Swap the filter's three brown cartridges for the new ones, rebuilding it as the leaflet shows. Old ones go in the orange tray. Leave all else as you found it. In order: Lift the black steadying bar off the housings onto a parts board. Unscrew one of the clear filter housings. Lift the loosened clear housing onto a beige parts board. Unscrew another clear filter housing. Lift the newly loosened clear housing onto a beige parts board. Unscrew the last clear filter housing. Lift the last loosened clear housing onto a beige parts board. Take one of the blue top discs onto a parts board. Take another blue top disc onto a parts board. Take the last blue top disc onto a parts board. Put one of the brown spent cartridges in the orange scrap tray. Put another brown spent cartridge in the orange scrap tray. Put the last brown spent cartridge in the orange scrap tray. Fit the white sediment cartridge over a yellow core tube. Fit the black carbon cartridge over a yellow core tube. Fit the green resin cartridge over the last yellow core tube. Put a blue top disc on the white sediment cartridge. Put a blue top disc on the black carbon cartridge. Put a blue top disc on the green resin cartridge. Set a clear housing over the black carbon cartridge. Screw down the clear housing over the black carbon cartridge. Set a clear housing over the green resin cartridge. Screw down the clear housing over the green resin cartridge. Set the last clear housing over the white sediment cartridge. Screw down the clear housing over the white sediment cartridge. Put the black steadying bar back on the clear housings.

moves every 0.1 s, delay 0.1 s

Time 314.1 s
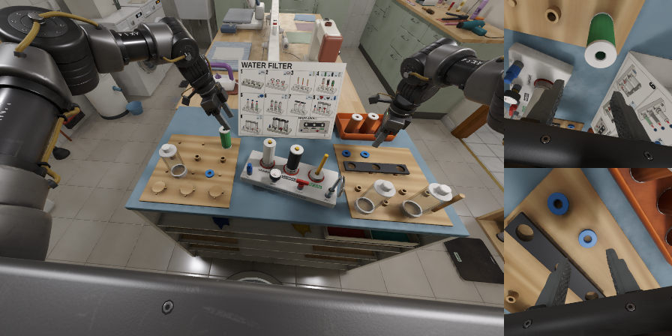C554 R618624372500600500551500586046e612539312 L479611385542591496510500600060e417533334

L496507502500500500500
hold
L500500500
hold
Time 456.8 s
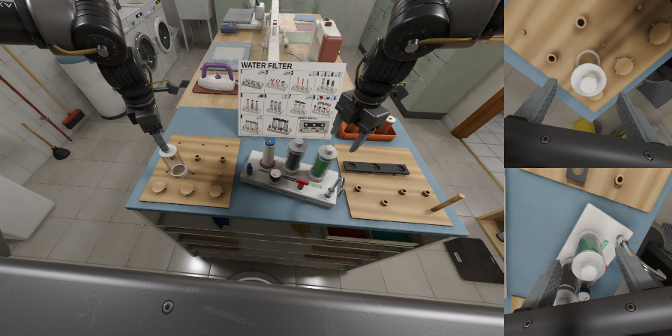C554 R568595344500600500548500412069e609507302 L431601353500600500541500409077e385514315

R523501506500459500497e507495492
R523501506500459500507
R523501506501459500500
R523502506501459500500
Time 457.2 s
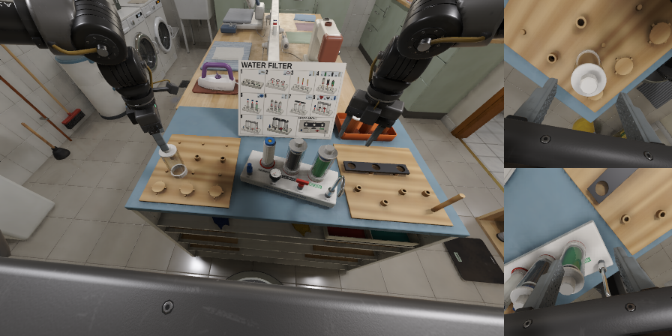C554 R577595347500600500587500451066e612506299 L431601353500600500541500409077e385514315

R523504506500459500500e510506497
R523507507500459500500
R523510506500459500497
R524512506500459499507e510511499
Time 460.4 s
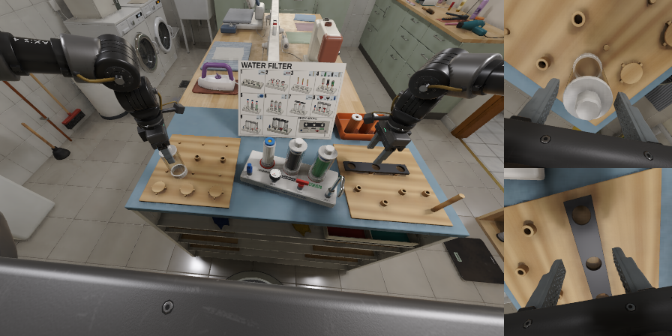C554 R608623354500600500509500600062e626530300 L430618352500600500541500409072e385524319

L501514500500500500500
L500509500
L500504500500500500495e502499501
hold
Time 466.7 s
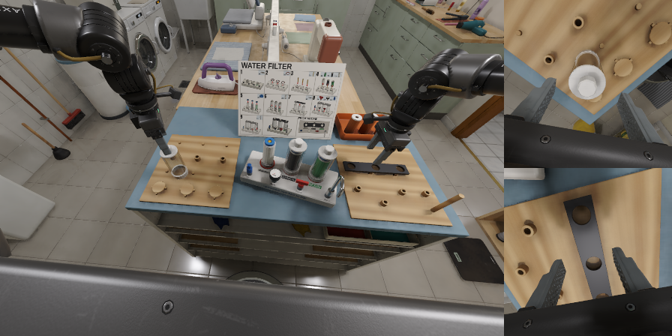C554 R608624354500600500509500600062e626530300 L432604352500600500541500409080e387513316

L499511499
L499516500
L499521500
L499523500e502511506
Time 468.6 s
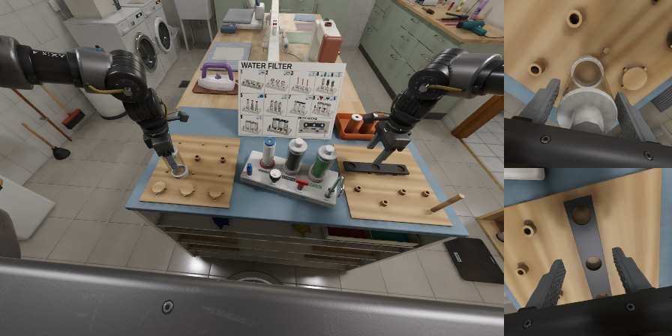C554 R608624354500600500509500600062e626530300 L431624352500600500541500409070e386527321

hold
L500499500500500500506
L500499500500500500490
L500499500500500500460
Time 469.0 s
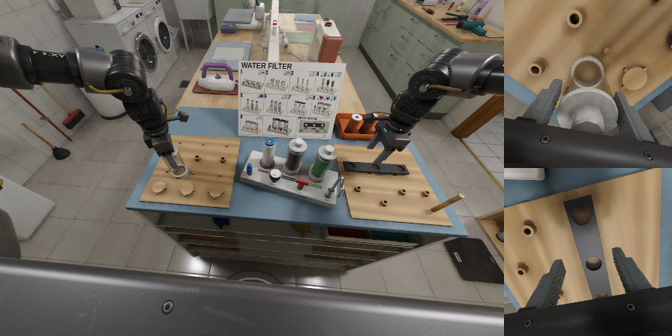C554 R608624354500600500509500600062e626530300 L431623352500600500541500409059e386527321

L500500499500500500460
L500500499500500500490
L500500500500500500490
L500500500500500500490
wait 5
L500498500
L500497500
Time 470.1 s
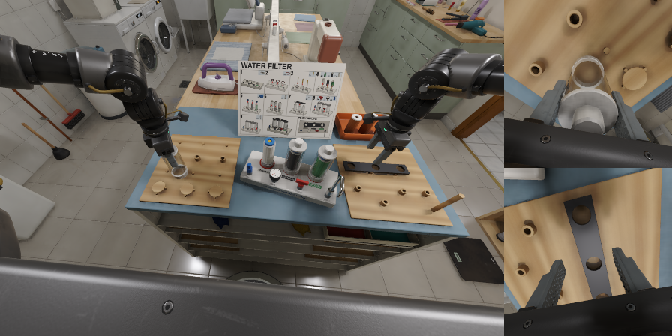C554 R608624354500600500509500600062e626530300 L431623352500600500541500409056e386527321

L500495500
L500494499
L500493500
L500494500
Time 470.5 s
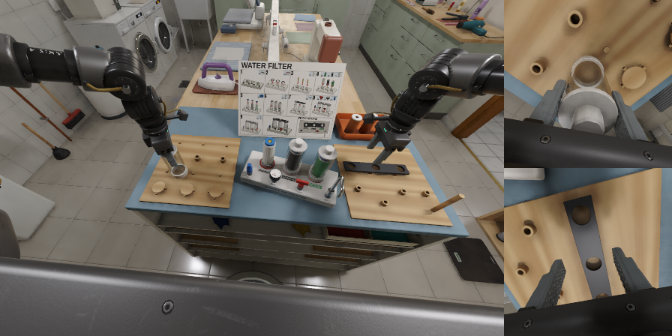C554 R608624354500600500509500600062e626530300 L431622352500600500541500409056e386526320

L500494500
hold
L500497499
hold
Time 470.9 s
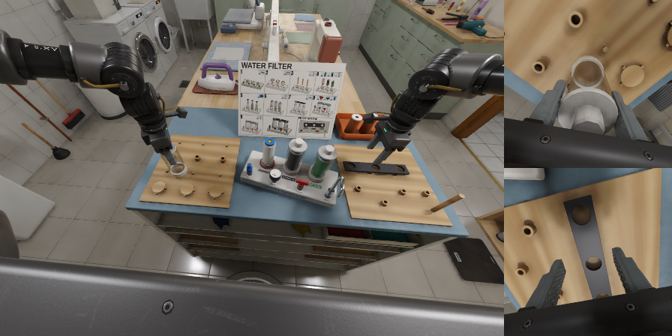C554 R608624354500600500509500600062e626530300 L431620352500600500541500409056e386525320

hold
L500499500
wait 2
L500498500
L501497500
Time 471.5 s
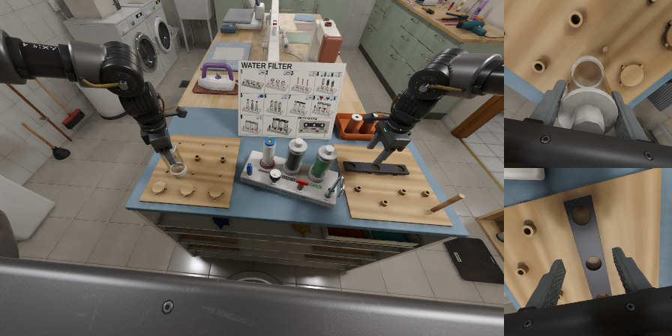C554 R608624354500600500509500600062e626530300 L431620351500600500541500409056e386525320

L501494500
L501492500
L503488500500499500500
L505486500
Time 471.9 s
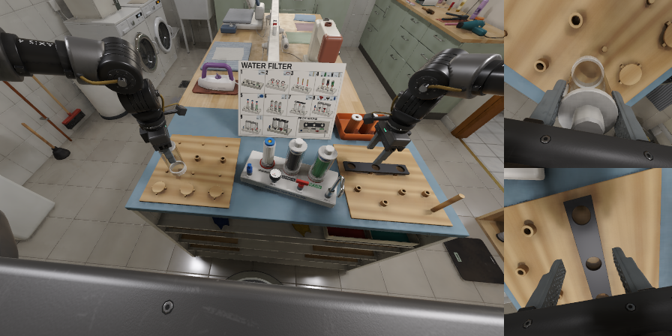C554 R608624354500600500509500600062e626530300 L431617352500600500541500409056e386524319

L508483500500498500500
L511480500500498500500
L515478501500497500500
L517477502500496500500
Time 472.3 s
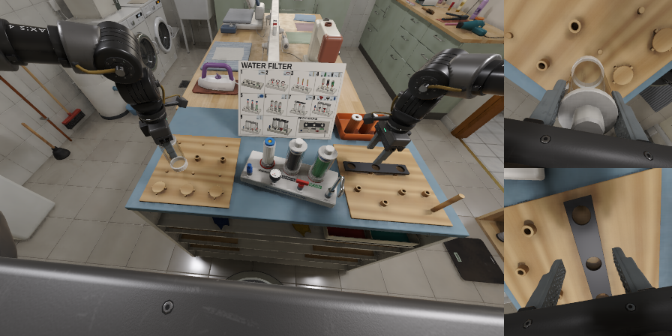C554 R609624354500600500509500600062e626530300 L435610352500600500543500410056e388520319

L519476502500496500500
L522475502500496500500e519482502
L525476502500495500500e521482503
L526476503500494500500e524478501
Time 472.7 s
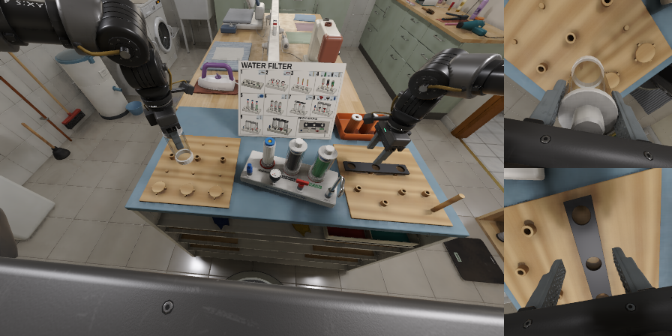C554 R609623354500600500509500600062e626530300 L443601352500600500548500413056e393514320

L528477502500494500500e527477500
L529479502500495500500e527480501
L531480502500495500500e527485503
L533481502500494500500e528489504
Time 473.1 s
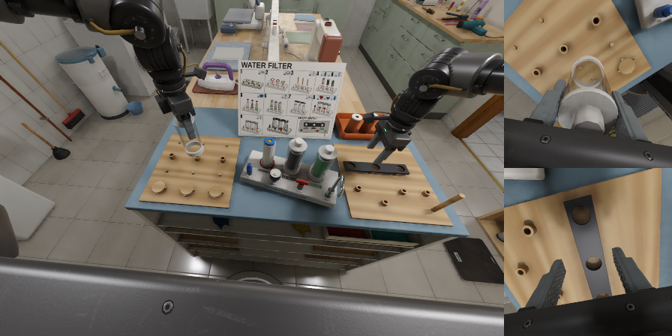C554 R608623354500600500509500600062e625530300 L454592353500600500555500417056e403506320

L534483502500493500500e529491504
L535484502500493499500e530490503
L535484503500494499500e533485499
L535484503500494500500e535485497
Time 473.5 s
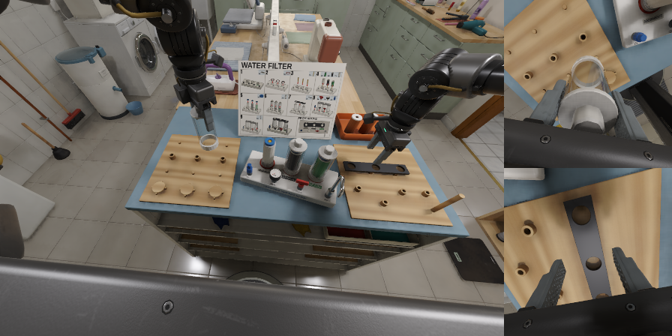C554 R608624354500600500509500600062e626530300 L468585354500600500563500422056e415502322

L535485503500494500500e536489498
L536486503500493500500
L537489503500493500500
L537492503500494500500
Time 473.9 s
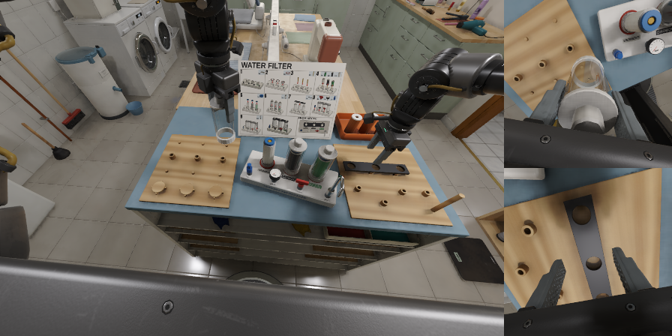C554 R608623354500600500509500600062e625530300 L482579356500600500569500428056e429497321

L538495502500494500500
L538496502501494500500
L538498502501494500500
L536500502500494500500
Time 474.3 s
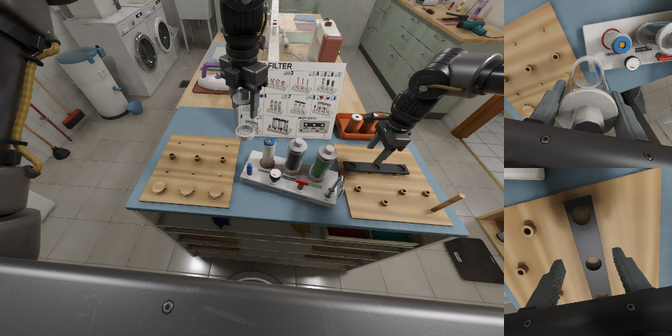C554 R608623354500600500509500600062e626530300 L497577356499600500575500434056e444498321

L533503502500495499500
L528505502500495499500e529506497
L523506502
L518507502501497500500
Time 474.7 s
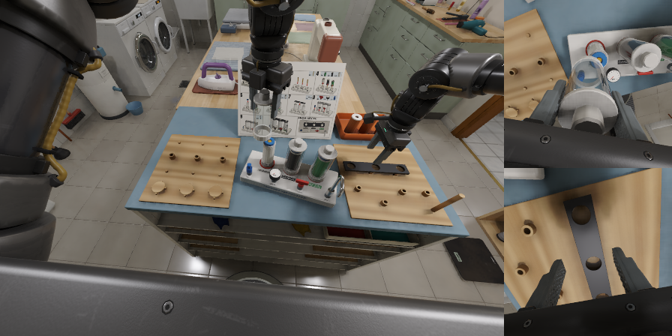C554 R608623354500600500509500600062e625530300 L510579357500600499580500440056e458501320

L512507501
L507507501500499500500
L504505501500499500500
L502504500
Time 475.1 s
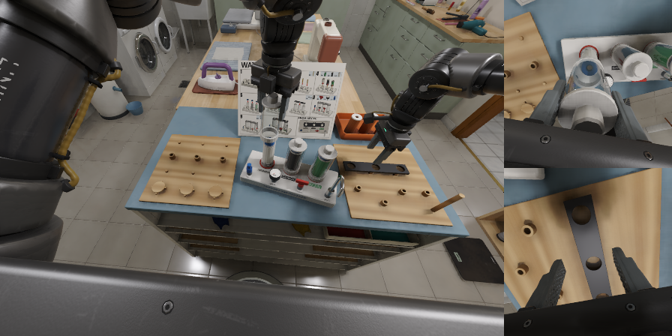C554 R608623354500600500509500600062e625530300 L514582358500600500581500442056e464503320

L501502499
hold
hold
hold
hold
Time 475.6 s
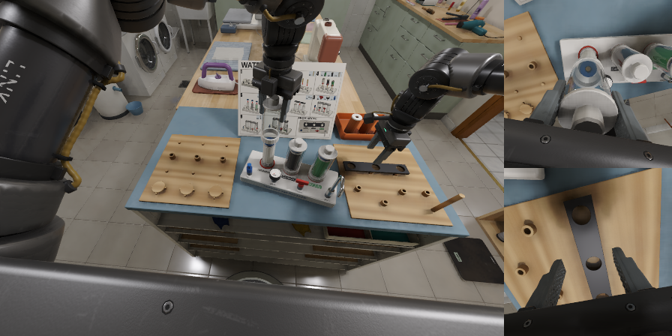C554 R608623354500600500509500600062e626530300 L515583358500600500581500442056e464504320

L500501500
L500502500
L500504500
L500505500
L500506500
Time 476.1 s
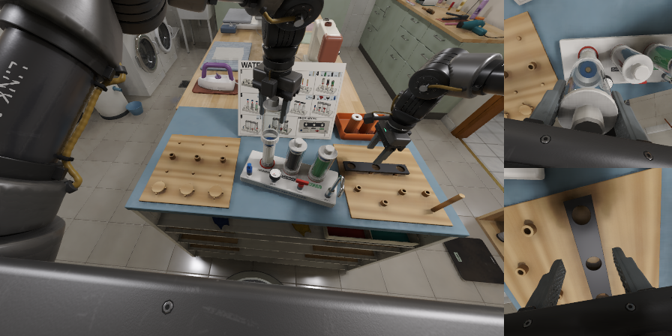C554 R608623354500600500509500600062e625530300 L515584358500600500581500442056e464505320

L500506500
L499506499
L499505499
L499505499
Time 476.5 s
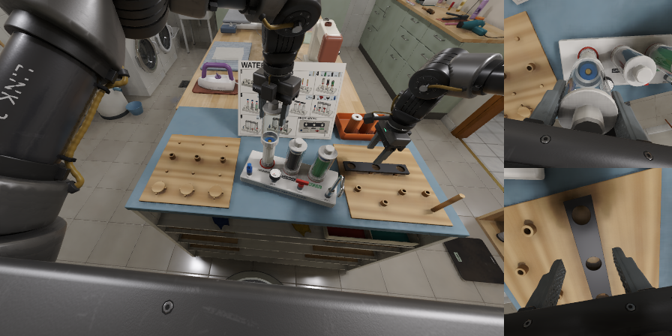C554 R608623354500600500509500600062e625530300 L515587358500600500581500442056e464506321

L500505500
L500506500
L500505500
L500506499
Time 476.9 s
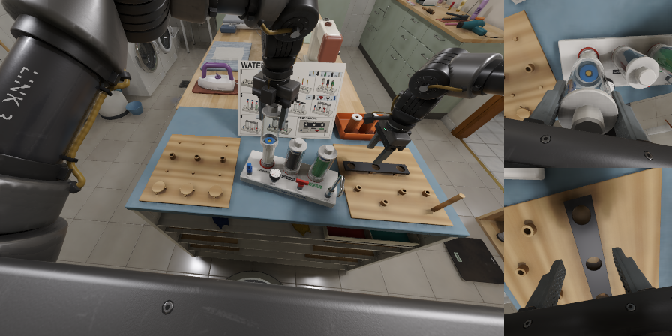C554 R608623354500600500509500600062e626530300 L515589358500600500581500442056e464508322

L500505499
hold
L500501500
L500500500
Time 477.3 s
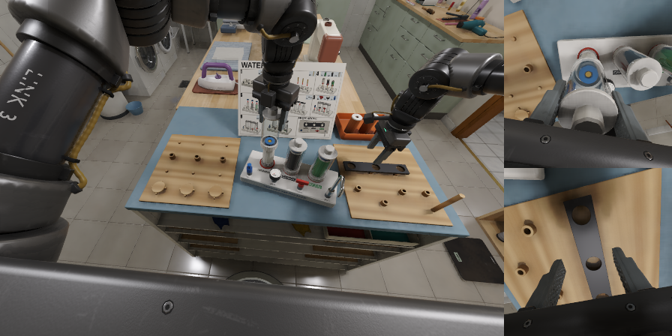C554 R608623354500600500509500600062e626530300 L515591357500600500581500442056e464509323

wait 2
L500501500
L500504500
L500508500
L500512499
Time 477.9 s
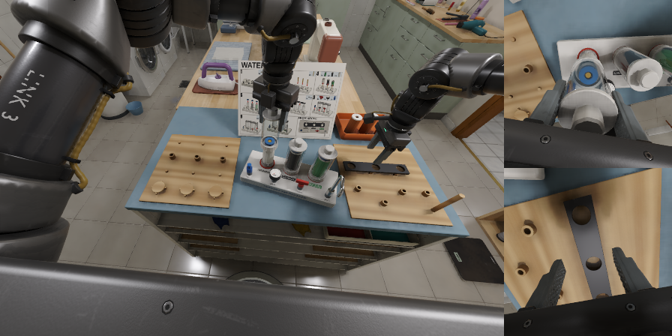C554 R608623354500600500509500600062e626530300 L515592358500600500581500442056e464509323

L499516499
L499519500
L499520500
L500520500
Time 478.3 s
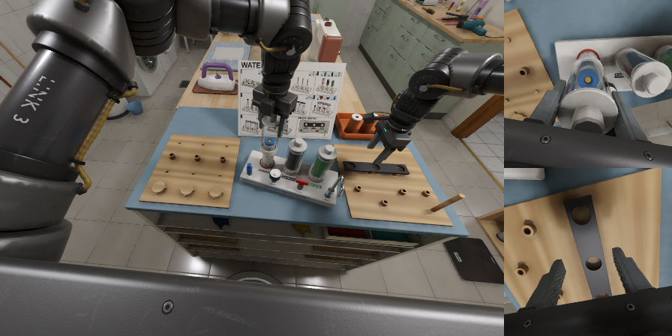C554 R608623354500600500509500600062e626530300 L515598358500600500581500442056e463513325

L500520499
L500519499e500510504
L500517499e500508503
L500514500e500508503
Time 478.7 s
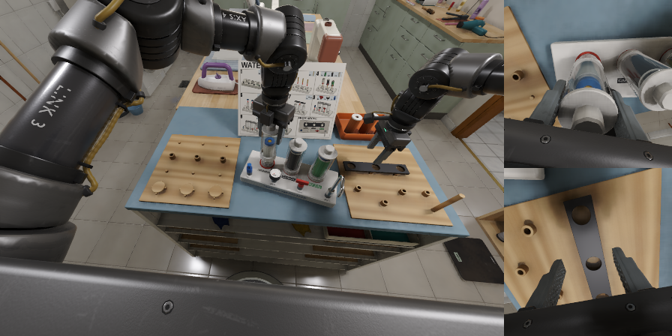C554 R608623354500600500509500600062e625530300 L515606357500600500581500442056e463518327

L500511500e500507502
L500507501
hold
hold
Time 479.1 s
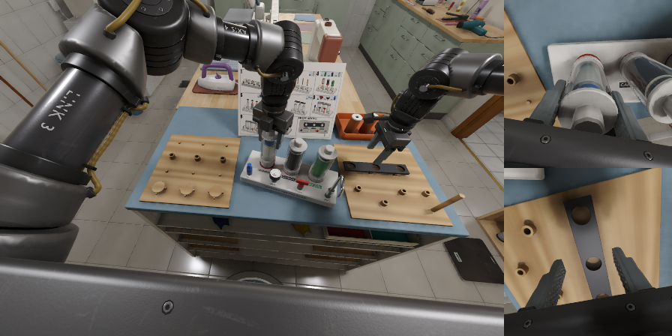C554 R608623354500600500509500600062e626530300 L515611358500600500581500442056e464521328

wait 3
L500500499
hold
L499501499
L499501500
L499502500
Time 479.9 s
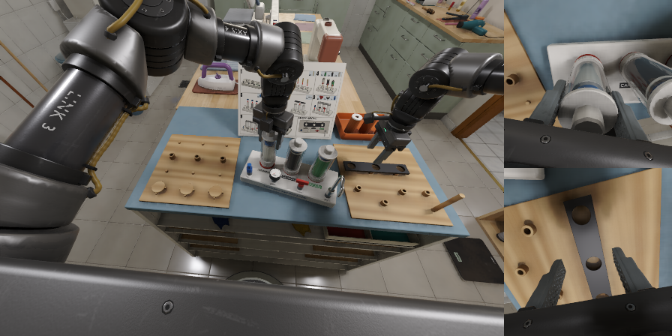C554 R608623354500600500509500600062e625530300 L515611357500600500581500442056e463521328

L500502500
hold
L500501500
L500501500
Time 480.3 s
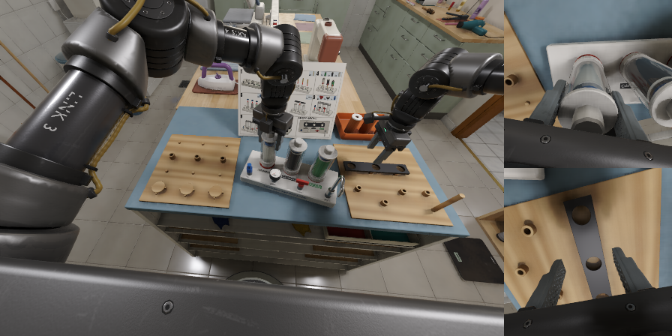C554 R608623354500600500509500600062e626530300 L515612357500600500581500442056e463522328

L500502500
L500499500
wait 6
L500501500
L500502500
L500504500
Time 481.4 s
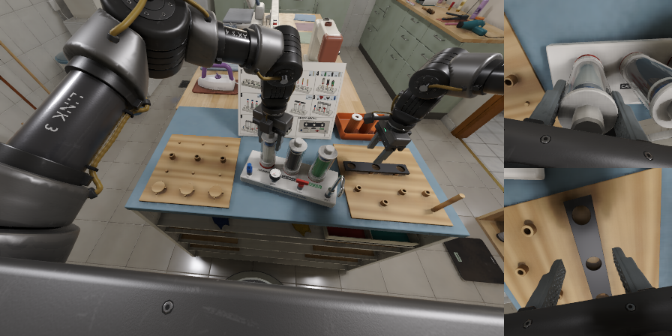C554 R608623354500600500509500600062e626530300 L515612357500600500581500442056e464522329

hold
L500503500500507500500
L500503500500515500500
L500502500500527499500
